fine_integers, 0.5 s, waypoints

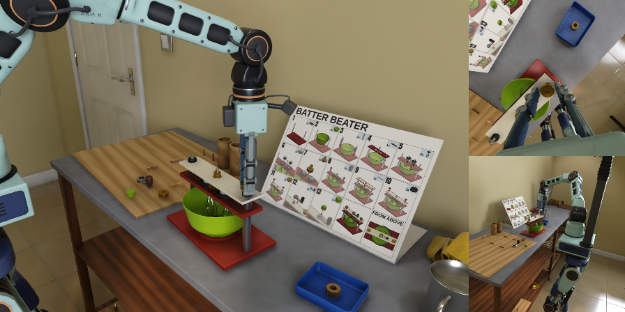R 455 -398 197, 0 0 -100, -59 -80 -1, 41. Base. Camera -59 -905 559, 63 67 -39, 73 -68 0
45509,-39789,19684,-29787,9801,-50,4053,0,0,0

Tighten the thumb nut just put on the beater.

45556,-39768,19600,-29788,9773,-30,0,12,36,-1
